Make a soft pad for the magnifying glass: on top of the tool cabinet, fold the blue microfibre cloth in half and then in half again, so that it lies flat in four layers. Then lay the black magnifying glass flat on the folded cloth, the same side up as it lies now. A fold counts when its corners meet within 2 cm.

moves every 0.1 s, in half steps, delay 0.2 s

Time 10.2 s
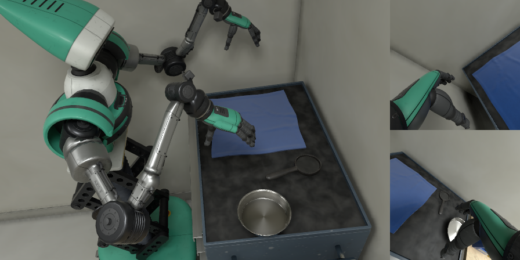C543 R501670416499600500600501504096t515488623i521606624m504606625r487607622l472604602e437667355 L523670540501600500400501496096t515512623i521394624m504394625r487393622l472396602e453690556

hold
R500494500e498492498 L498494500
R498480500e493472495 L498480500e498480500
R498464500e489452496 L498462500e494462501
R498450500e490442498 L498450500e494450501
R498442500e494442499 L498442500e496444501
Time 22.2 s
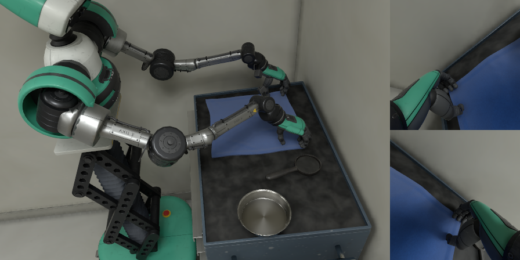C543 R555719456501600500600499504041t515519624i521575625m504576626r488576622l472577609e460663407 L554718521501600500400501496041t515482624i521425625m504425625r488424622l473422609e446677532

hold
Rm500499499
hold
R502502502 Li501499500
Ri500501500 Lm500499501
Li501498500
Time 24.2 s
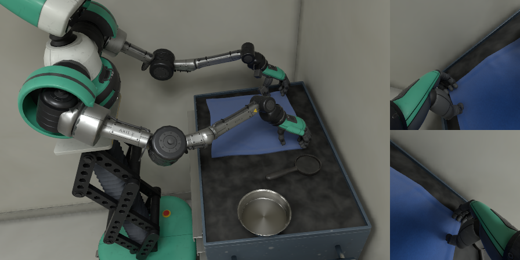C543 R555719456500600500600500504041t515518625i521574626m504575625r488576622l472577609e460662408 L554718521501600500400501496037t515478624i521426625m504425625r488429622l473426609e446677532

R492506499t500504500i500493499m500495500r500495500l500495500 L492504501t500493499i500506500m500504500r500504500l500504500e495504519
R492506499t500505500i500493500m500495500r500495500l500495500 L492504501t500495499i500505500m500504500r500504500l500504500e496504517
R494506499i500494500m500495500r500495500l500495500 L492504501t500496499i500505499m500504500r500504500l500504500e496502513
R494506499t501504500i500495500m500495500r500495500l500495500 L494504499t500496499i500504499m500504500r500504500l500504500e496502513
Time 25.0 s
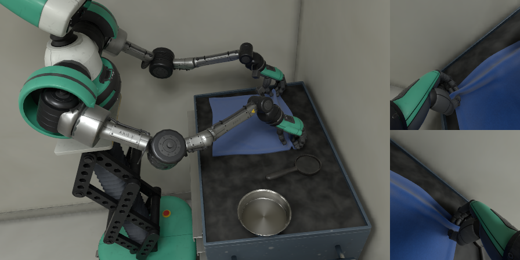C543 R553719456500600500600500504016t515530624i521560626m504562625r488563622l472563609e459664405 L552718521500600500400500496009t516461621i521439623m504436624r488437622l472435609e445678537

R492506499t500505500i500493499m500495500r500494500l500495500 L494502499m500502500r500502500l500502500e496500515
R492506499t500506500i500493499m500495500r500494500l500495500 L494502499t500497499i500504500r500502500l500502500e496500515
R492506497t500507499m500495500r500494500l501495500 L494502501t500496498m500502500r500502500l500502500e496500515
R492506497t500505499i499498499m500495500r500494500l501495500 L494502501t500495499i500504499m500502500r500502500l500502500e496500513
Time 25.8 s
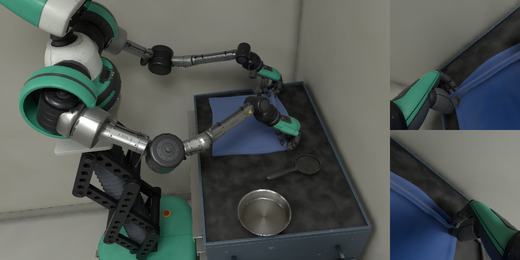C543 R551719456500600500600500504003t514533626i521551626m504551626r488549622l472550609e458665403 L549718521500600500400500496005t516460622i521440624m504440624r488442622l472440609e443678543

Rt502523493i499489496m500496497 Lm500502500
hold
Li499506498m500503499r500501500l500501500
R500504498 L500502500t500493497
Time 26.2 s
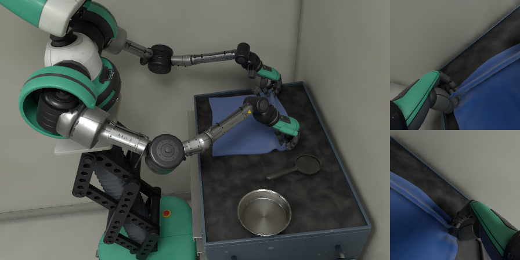C543 R550719456500600500600500504001t515535626i521551626m503551625r488547622l472549609e458665403 L549718521500600500400500496004t516460622i521441625m504441624r488444622l472442609e443678543

R490488498 L488486500
R475468498 L474464500t500493498m500502500
R455442499e489492453 L456440500
R437426499e488488445 L437426499
R421430498 L423428499t500492497i500506498m500502499r500501500l500501500
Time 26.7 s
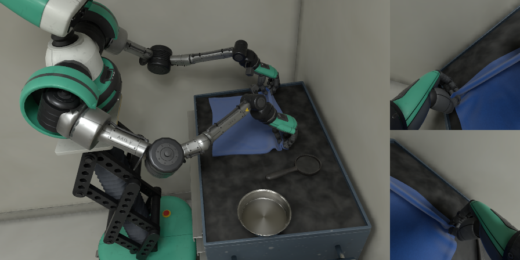C543 R547715456500600500600500504001t515535626i521551626m503551626r488547622l472549609e457665400 L545714521500600500400500496004t516460622i520441625m504442624r488445622l472443609e441679545

R413442499 L415442498500500500500
R423460499 L423458499
R439474499 L437474499500500502500
R464490499 L464488499t500492497
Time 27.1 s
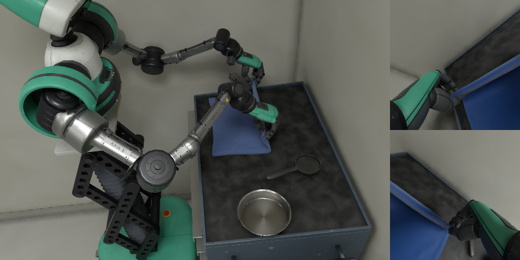C543 R530701455501600500600499504001t515535626i521551626m503551626r488547622l472549609e454664388 L529700521501600500400501496003t516460622i521442625m504442624r488445622l472444609e433684552

hold
hold
hold
R500498500
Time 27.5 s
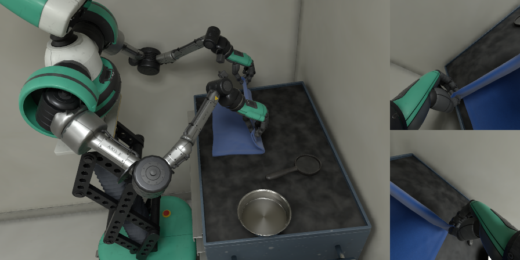C543 R524699455500600500600500504001t515535626i521551626m503551626r488547622l472549609e451665384 L522698521500600500400500496003t516460622i521442625m504442624r488446622l472444609e429686555

hold
R498496500
R498496500 L498498500
R498496500
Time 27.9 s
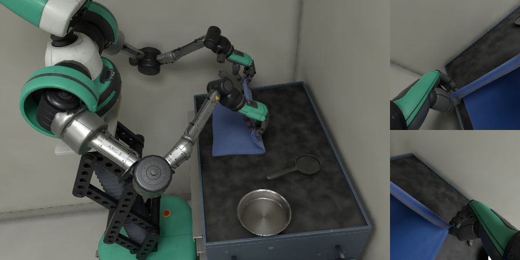C543 R524699455500600500600500504001t515535626i521551626m503551626r488547622l472549609e451664384 L522698521500600500400500496003t516460622i521442625m504442624r488446622l472444609e429686554

L500498502
hold
hold
hold
hold
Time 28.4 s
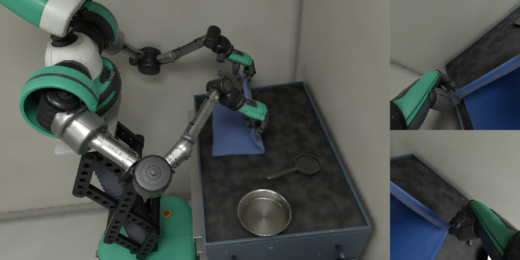C543 R524699455500600500600500504001t515535626i521551626m503551626r488547622l472549609e451664384 L522698521500600500400500496003t516460622i521442625m504442624r488446622l472444609e429685555

hold
L500500498e497510480
Le494520456
Le492526443
Le493524438
Le493520438
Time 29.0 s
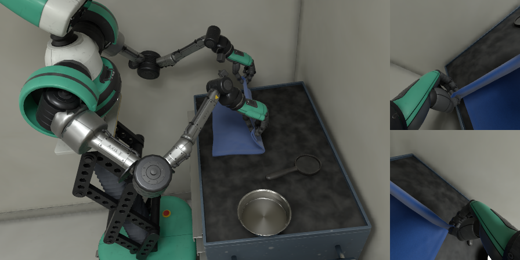C543 R524699455500600500600501504001t515535626i521551626m503551626r488547622l472549609e451664384 L522698521500600500400500496003t516460622i521442625m504442624r488446622l472444609e428687550

hold
hold
hold
hold
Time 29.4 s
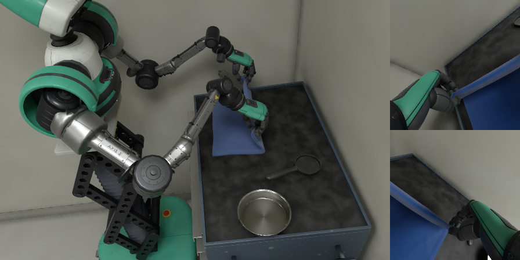C543 R524699455500600500600500504001t515535626i521551626m503551626r488547622l472549609e451664384 L522698521500600500400500496003t516460622i521442625m504442624r488446622l472444609e427691539

hold
hold
R480504501 L482504501
R458510502 L462510502e470510527
R438520503500500498500 L444518504e452516533
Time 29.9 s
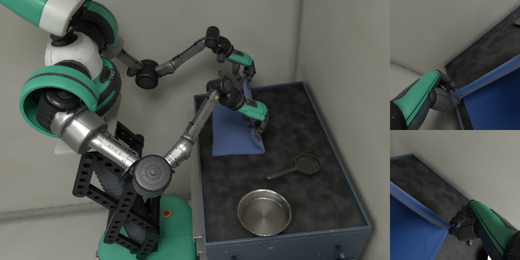C543 R524699455499600500600501504001t515535626i521551626m503551626r488547622l472549609e451664384 L522698521500600500400500496003t516460622i521442625m504442624r488446622l472444609e427691539

R426528505 L434528504e439522525
R426540503 L434540502
R436546501 L440546503
R450548503e476512485 L454546503
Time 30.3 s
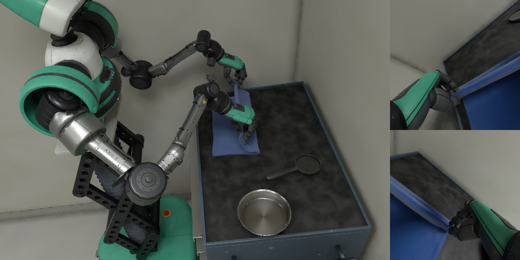C543 R512703456501600500600499504001t515535626i521551626m503551626r488547622l472549609e446667380 L512702521501600500400501496003t516460622i521442625m504442624r488446622l472444609e417695544

R462546502 L466546503
R474538502 L476538502
R482528501 L484528500
R492514501 L492514501
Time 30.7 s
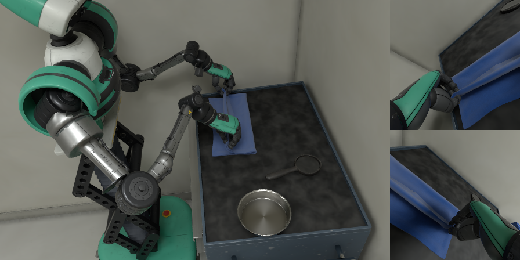C543 R501712456501600500600499504001t515535626i521551626m503551626r488547622l472549609e441670377 L502711522500600500400500496003t516460622i521442625m504442624r488446622l472444609e404698547

R498504500 L498504500
hold
hold
hold
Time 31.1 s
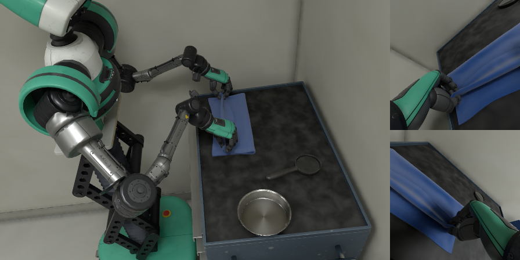C543 R498716456500600500600500504001t515535626i521551626m503551626r488547622l472549609e439672376 L499715522500600500400500496003t516460622i521442625m504442624r488446622l472444609e400698547

hold
R502500498
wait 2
R500500500
hold
Rt502520493i499489496m501496498
Rt501512496i500497499m501502500r499507501l498506501 L500498500t500499499i500501499m500497500r500495500l500495501
R500496500t501496498i500512500m501515500r499519501l498518501 L500496500t499512502i500491501m500489501r500488500l499486501
R500494500t500485499i499522500m500520501r499528501l500522501 L500494500t499520502i500484501m500486501r500484500l500482500
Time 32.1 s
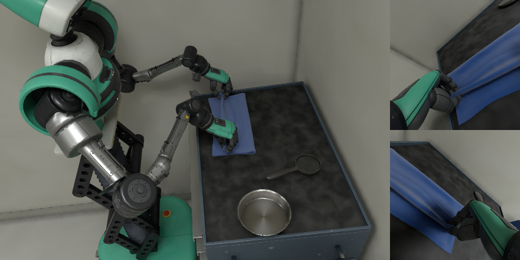C543 R499716456500600500600500504001t515535626i521551626m503551626r488547622l472549609e439672376 L499715522500600500400500496003t516460622i521442625m504442624r488446622l472444609e401698547

R500492500t500482499i499521499m500515499r501518500l501517500 L500494500t499519502i500485501m500487501r500489500l500488499
R500488500i500515499m500511500r501508498 L500488500r500490500l501492499
R500482500t500495499i500505499r501503498l501507499 L500482500
R500470500t500499500m500503500l501505499 L500468500
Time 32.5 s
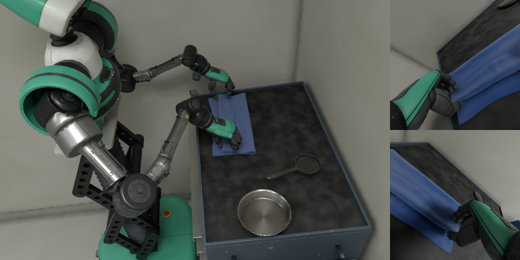C543 R499715456500600500600500504032t515523625i521570626m504570626r487573623l471571611e439671376 L499714522500600500400500496034t515477625i521427625m504428625r488430622l472427610e401698547

R498456500r500502500 L500456500l500499500
R498450500 L500450500
R500452500 L500452500
R500464502 L500464500
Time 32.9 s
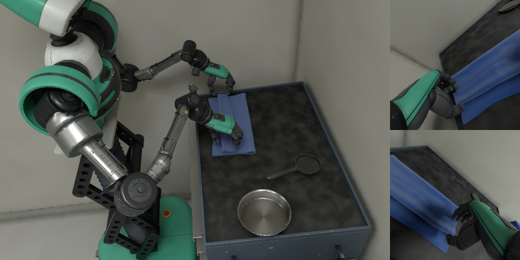C543 R499709456500600500600500504042t515518624i521575625m504575625r488575621l472577609e441670376 L499708522500600500400500496042t515482625i521425626m504425626r488424622l472423609e404698547

R500478500 L500478500
R500490500 L500490500
hold
hold
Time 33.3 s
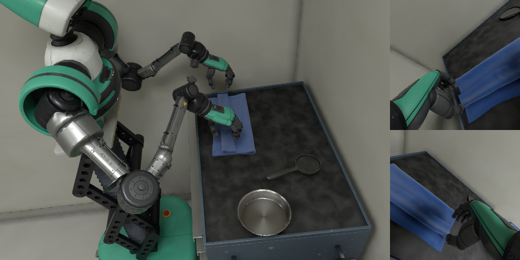C543 R499702456500600500600500504042t515518624i521575625m504575625r488576622l472578609e442668376 L499701522500600500400500496042t515482625i521425626m504425626r488424622l472423609e408697547

hold
R504508514500488500500 L502508488500512500500
R508516527500476500500 L506514475500524500500
R509520535500468500500e509496507 L507520467500532500500
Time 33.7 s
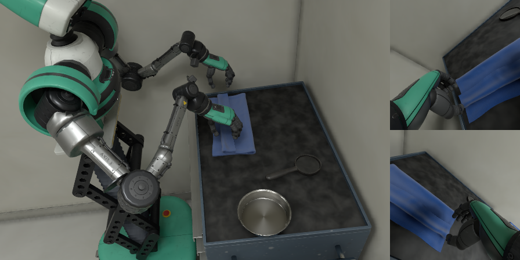C543 R499701456500600500600500505042t515518624i521575625m504575625r488576622l472578609e443668376 L500700522500600500400500496042t515482625i521425626m504425626r488424622l472423609e408697547

R512520539500464500500 L509522464500534500500
R512522541500464500500 L509524462498536500500
R512524539502464500500 L509524462498536500500
R507530531502472500500 L506530471500530500500
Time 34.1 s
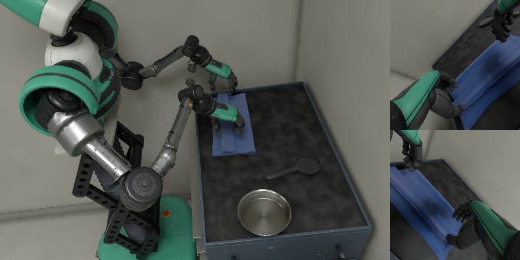C543 R501706464500600499596500529042t515518624i521575625m504575625r488576622l472578609e444668378 L501705514500600501402500520042t515482625i521425626m504425626r488424622l472423609e409696548

R499536522500480500500 L499536480500520500500
R489538510 L488536490
R482532501 L479532495
R469522498 L469522498
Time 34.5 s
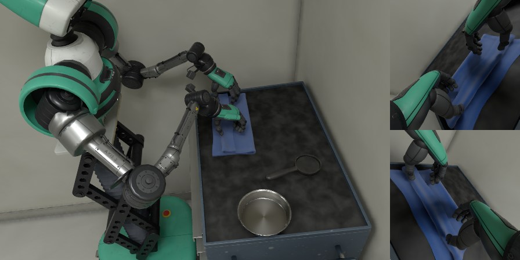C543 R502713470500600499589501546042t515518624i521575625m504575625r488576622l472578609e445669381 L502711509500600500408499538042t515482625i521425626m504425626r488424622l472423609e410696549

R464512499 L464512499
R461504498 L462504500
R459500498 L459502498
R457500498 L459500498i500501500
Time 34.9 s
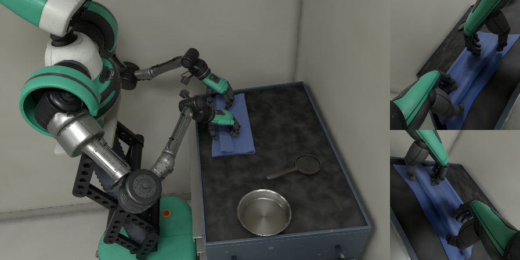C543 R495717470500600500589500546042t515518624i521575625m504575625r488576622l472578609e442671379 L495715508500600500408500538042t515482625i521424626m504425626r488424622l472423609e403697550

R460500500e490498485 L457498498
R460494500 L457492498
R461482498 L462484500
R478462499 L480464501
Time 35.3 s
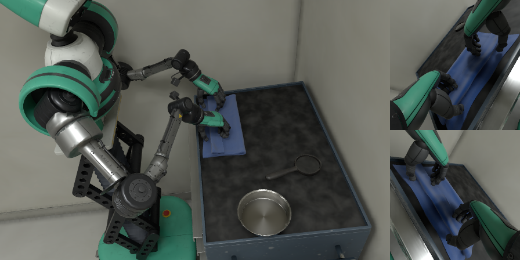C543 R487717469500600500589500546042t515518624i521575625m504575625r488576622l472578609e439672377 L487715508500600500407500538042t515482625i521425626m504425626r488424622l472423609e395697551

R500444500 L500444500
R516436502 L516438500
R520444501 L522444499
R514464502 L516464500
